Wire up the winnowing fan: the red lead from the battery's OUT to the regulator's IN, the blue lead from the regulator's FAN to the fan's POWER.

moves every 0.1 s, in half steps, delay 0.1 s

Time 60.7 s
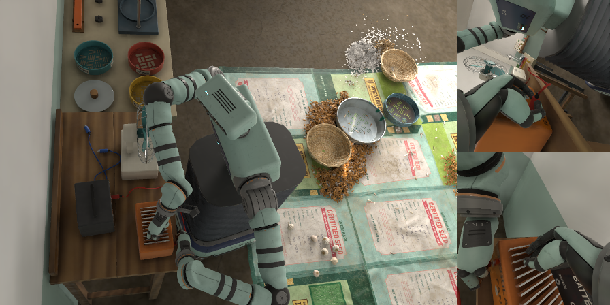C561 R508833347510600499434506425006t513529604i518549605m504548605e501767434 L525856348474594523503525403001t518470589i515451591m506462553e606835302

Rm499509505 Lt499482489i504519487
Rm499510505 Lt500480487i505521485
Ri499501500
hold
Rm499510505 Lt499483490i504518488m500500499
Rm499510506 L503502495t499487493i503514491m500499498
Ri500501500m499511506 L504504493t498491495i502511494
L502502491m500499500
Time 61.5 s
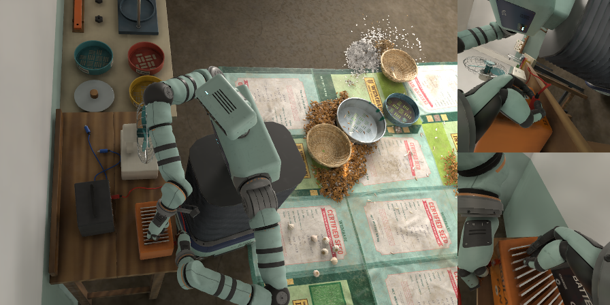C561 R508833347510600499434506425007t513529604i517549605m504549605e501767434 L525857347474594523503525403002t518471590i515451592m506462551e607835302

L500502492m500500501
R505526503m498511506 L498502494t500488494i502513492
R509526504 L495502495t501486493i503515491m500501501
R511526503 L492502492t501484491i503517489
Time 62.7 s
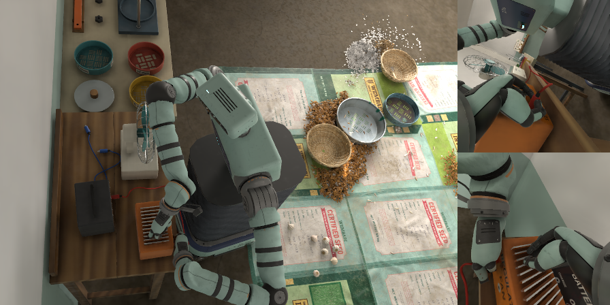C561 R510833348509600499434505425007t513529604i517550605m503549605e502767434 L523857346474594523503525403000t519470589i515451592m506462552e604836302

hold
R506528500i501500501
R504528499m500509506 L501500496
R502528499i501501501 L505500496
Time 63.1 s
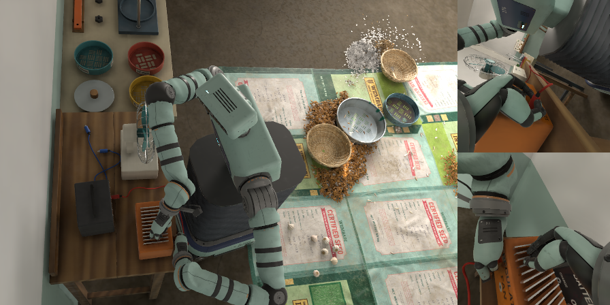C561 R510833348509600499434505425006t513529604i517549605m504547605e502767434 L523857346474594523503525403000t519469589i515451592m506462552e604836302

R502528499m500511506 L507502496
L509502495
R502528501i500504501m499514506
Ri500505501m499515506 L505500496
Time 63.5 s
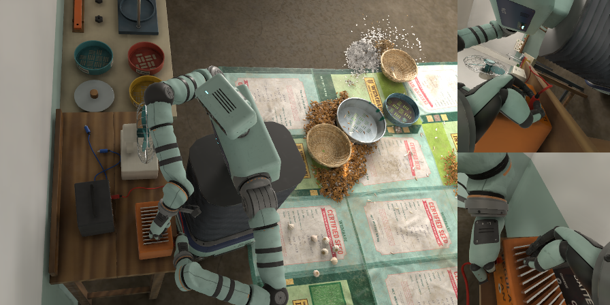C561 R510834348510599499434506425003t513529604i518546605m504545604e502767434 L524857346474594523503525403001t517470589i515451592m506462552e605835302

Ri500506501m499516506
Ri500506502m499517507
Ri500507502m498518507 L503500497
Rm498519507
Ri500507502m498519507
Ri500507502m498520507
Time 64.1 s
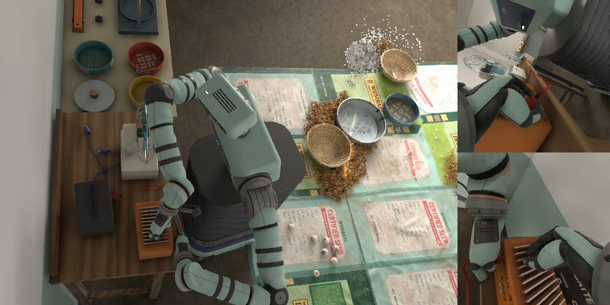C561 R510834348510599499434506425005t513530604i518548604m504546604e501767434 L524857346474594523503525403001t517470589i515451592m506462552e605835302

Rm498520507 Lt502482489i504519487
Ri500508502m498521507 Lt501492496i502509496
Rm498522507 Lt500501500i500501500
Ri501508503m498522507 Li500499500
Rm498523507 Lt500501500i500499499
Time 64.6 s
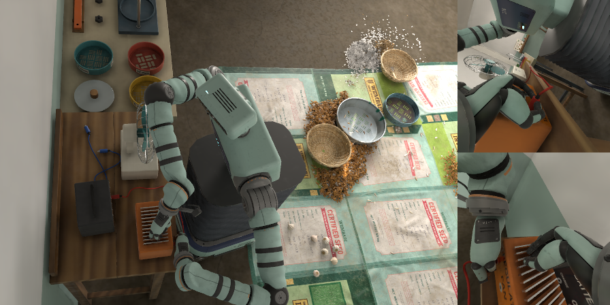C561 R510834348510599499434506425006t513530604i517549605m503547604e501767434 L524857346474594523503525403004t517472590i515450593m506462552e605835302

Lt500501500i500498499
Rm498523507 Lt500504500i499496499
Ri500508502 Lt498508500i498492499m500501504
Rm498523507 Li499494499m500501505
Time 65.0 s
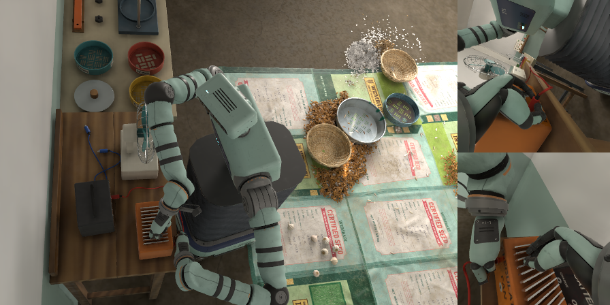C561 R510833348510599499434506425006t513530604i518549605m503548605e501767434 L524857346474594523503525403010t516476590i514445592m506463553e605835302

Lt498503500i500497500m500500505
R499528498t500498500i501510502m498525506 Lm500500505
R499518498t500495500i500515501m499530505 L505498496m500500505
R500504500t500499500i501512502m499527506 L512492497
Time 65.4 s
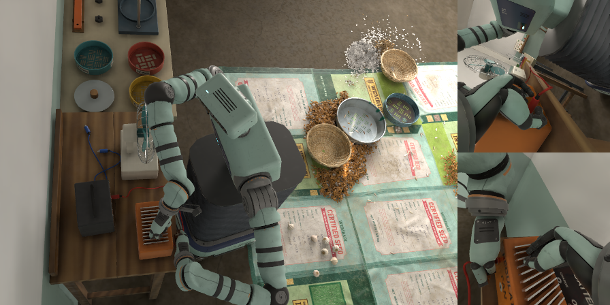C561 R510833348511599499434506425010t513528604i518551606m503550605e501767434 L524856346474594523503525403014t515479590i514442592m506463560e606835302

R499488498t500494500i500516500m499532503 L519484495
R501474498t500498500i500501499m499524502 L527474492m500500501
R504466499t500493500m500511498 L532470495
R505466503i500496499m501488498 L532470497
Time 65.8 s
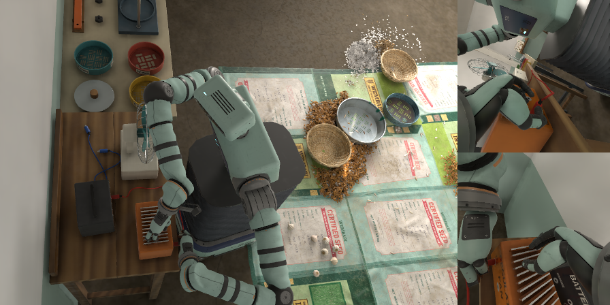C561 R510828348511599500434507425034t512524604i518561606m502579608e502765435 L528851345474594523504525403014t514479590i514442592m506463562e611831302

R503476503t500496500m501482497 L524478497
R502486499i500499500m501484498 L514486498
Ri500499500
Rm500496499
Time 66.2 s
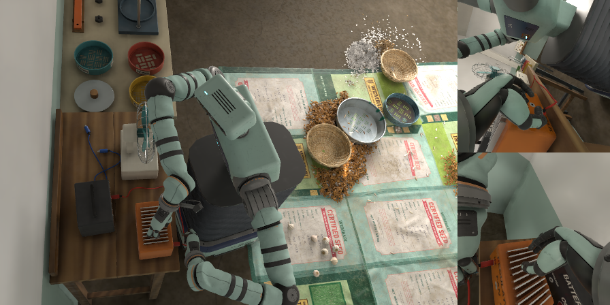C561 R510824348511599500434507425028t512520604i518559605m503561606e502764436 L531848345474594523503525403014t514479590i514442592m506463562e613830302

hold
hold
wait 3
R502502499
R502502499
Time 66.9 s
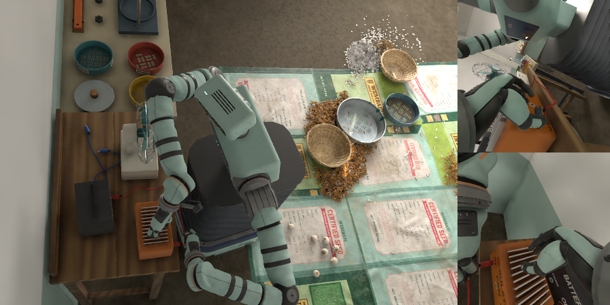C561 R510825348511599500434507425026t512520604i518559605m503559605e502764436 L531848345474594523503525403014t514479590i514442592m506463562e613830302

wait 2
R504498499 L506498498
R506488498e488504503 L506490498e482484495
R506474498e489496505 L504476499e482472495
R506462498501500502500e491486507 L506464498e484460496
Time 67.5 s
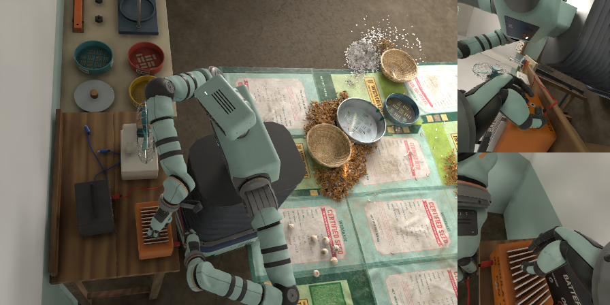C561 R510824348511599500434507425026t512520604i518559605m503559605e502763436 L531847345474594523503525403014t514479590i514442592m506463562e613829302

R506456500e493480506 L508458500e485454498
R504450499e494476510 L508450500499500502500e485446498
R502452499e494476510 L506452498e484448496
R502460499e494480508 L503460497e482456497
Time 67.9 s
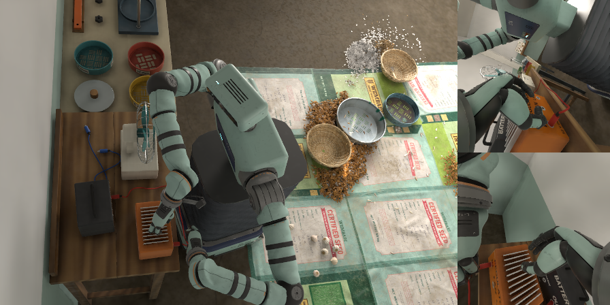C561 R510812349510599500434507425026t512520604i518559605m503559605e504754438 L532835345473594522503524403014t514479590i514442592m506463562e613816303

R501464498e494482508 L503462497e481460499
R503462497e496478507 L505460496e483458499
R504462499e496478507 L506462498e483462499
R504464499e496480507 L506466500e482466501
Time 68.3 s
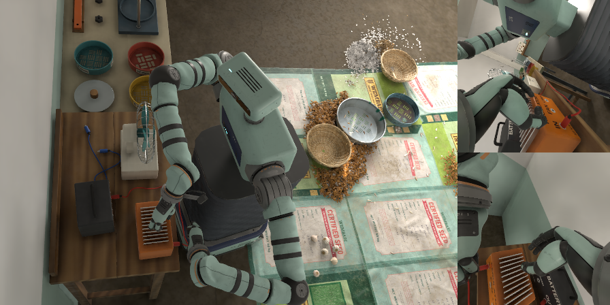C561 R510803348510599501434507425026t512520604i518559605m503559605e506748438 L531826345473594523503524403014t514479590i514442592m506463562e614807303

R502462499e496478507 L504460499e482462501
R501460498e496478507 L503458497e482458501
R503458497e498478507 L506460498e482458501
R504460499e496478507 L506462498502500499500e482462501
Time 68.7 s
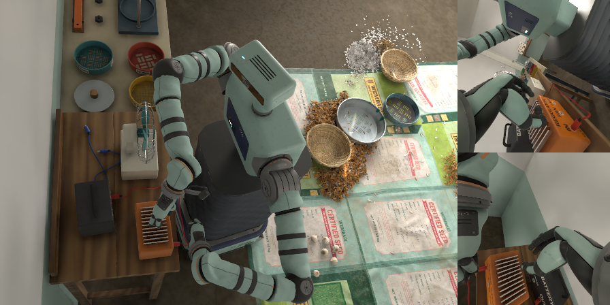C561 R510794348510599501434507425026t512520604i518559605m503559605e508740439 L531817345473594523503524403014t514479590i514442592m506463562e614797304

R502460499e496478507 L505458496e480462502
R501460498e496480507 L503458497500500500500e480462502
R501462498e495482505 L504460499e480462502
R501464498e493484506 L506466498e480466502
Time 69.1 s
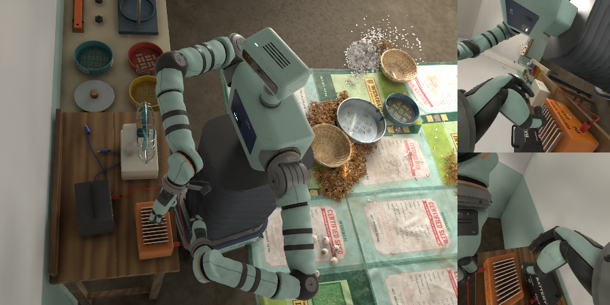C561 R510785348510599501434507425026t512520604i518559605m503559605e509734439 L531808345474594523503525403014t514479590i514442592m506463562e614787305

R502470499e491488507 L503472497e480472503
R502482499499500498500e489498505 L503482497500500500500e480480502
Re488508503
hold
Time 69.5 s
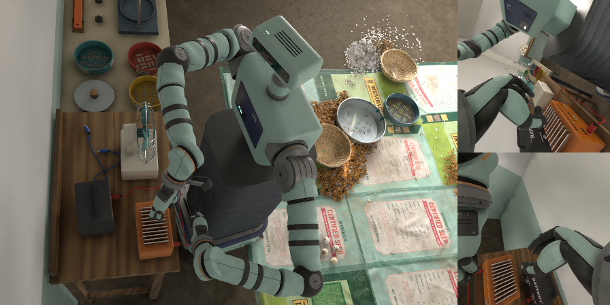C561 R510780348511599500434508425026t512520604i518559605m503559605e509731439 L531803345474594523503525403014t514479590i514442592m506463562e614782305

hold
hold
hold
hold
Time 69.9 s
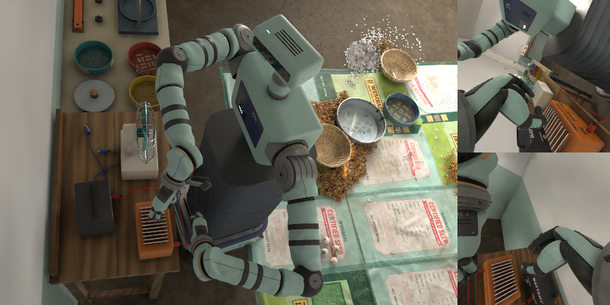C561 R509780348511599500434508425026t512520604i518559605m503559605e509731439 L531803345474594523503525403014t514479590i514442592m506463562e614782305

R504498499t500497501i499504501m500497499
Rt500489502i498513502m501487490
Rt500478501i496523500m501480476
Rt501474498i496525497m501481467
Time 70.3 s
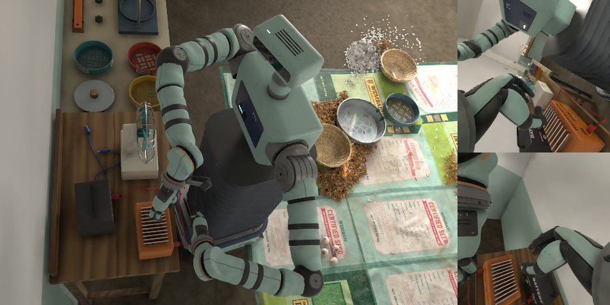C561 R509780348511599500434508425033t512513606i517567607m504550599e509731439 L531803345474594523503525403014t514479590i514442592m506463562e614782305

Rt501480497m501492470
Rm501498484
Ri499503499m501498493
Rm500499496
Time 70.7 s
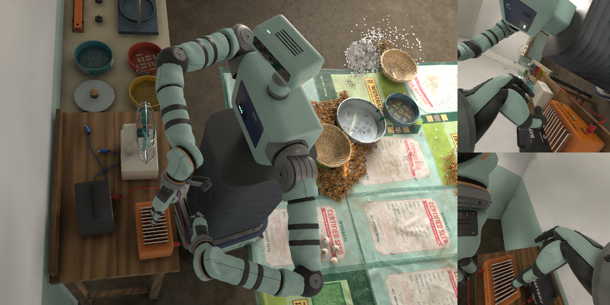C561 R510780348511599500434508425059t513491604i513588604m505537566e509731439 L531803345474594523503525403014t514479590i514442592m506463562e614782305

hold
hold
hold
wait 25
R493504506501498502500i500496502
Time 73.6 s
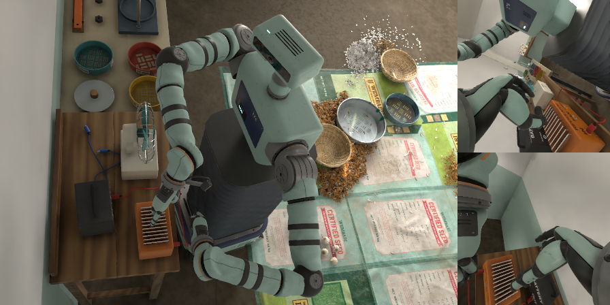C561 R510780348511599500434508425060t513490603i513589604m505536563e509731439 L531803345474594523503525403014t514479590i514442592m506463562e614782305

R480508516501494502500t500504502i500490503m500500499
R458518535503486503500t500502500i500493501
R437528551505480503500t500507501i500494498
R423534559505476503500t500508498i500498496
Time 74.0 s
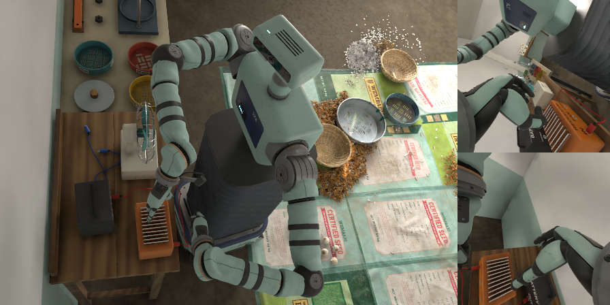C561 R504782352509600502439507421055t513492604i513581606m505536562e504733444 L531803345474594523503525403014t514479590i514442592m506463562e614782305

R416538563505472503500t500511494i500496494
R416540563504470501500t500510492i500497494
R416540563504472501500i500494492
R418540564503472503500i500494493
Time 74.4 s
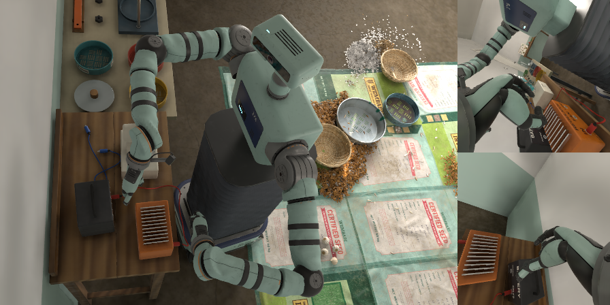C561 R483792368507600507459509409032t508511603i513575599m505538562e491746462 L531803345474594523503525403014t514479590i514442592m506463562e614782305

R417538567501472504500i500494494
R420536570501474504500i501491496
R423534574501474504500t499497489i500495498
R430540578500474506500t500506492i500495499
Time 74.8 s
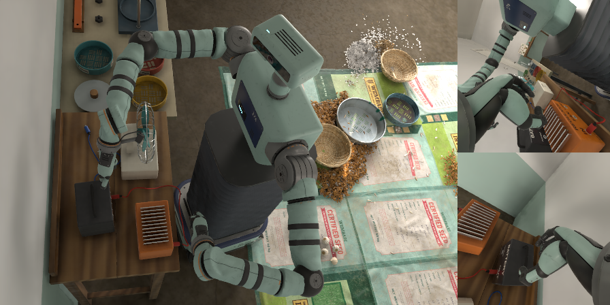C561 R466800382503600508476509403031t513508598i513567592m505537562e487755472 L531803345474594523503525403014t514479590i514442592m506463562e614782305

R438552582498474509500t501510494i501495500
R448562581498476509500t501510497
R460568580498478509500t500505499i500495500
R477572579497480513500t500502500i500497500
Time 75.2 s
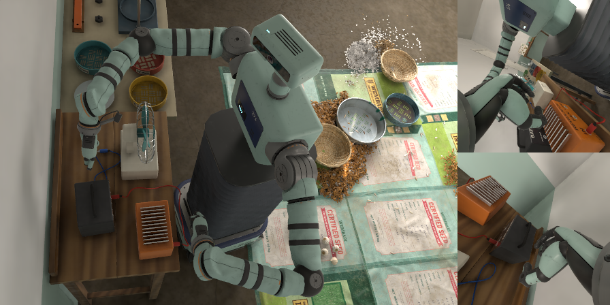C561 R449813402496600507497506400019t514517590i514560591m505537562e485769489 L531803345474594523503525403014t514479590i514442592m506463562e614782305

R492576577496480514500
R508582574494482514500t500501500e519554567
R520584571494486516500
R526580561496490514500t500503499i500496499m500500499
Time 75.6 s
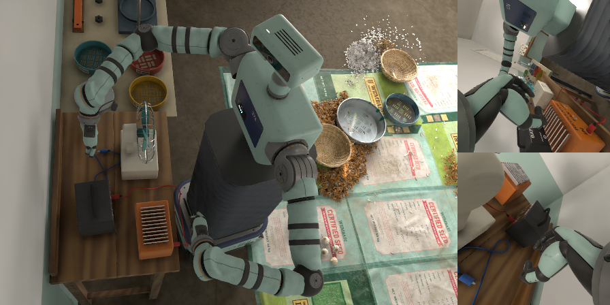C561 R447829417486599501510503401016t514518591i514558591m505536562e488778501 L531803345474594523503525403014t514479590i514442592m506463562e614782305

R524574547497492511500t501502500i500500501m500500501
R520562536497494511500t500502500i500498500m500500501
R520548528496496509500i500502500
R516530518497496505500t500501500i500501500
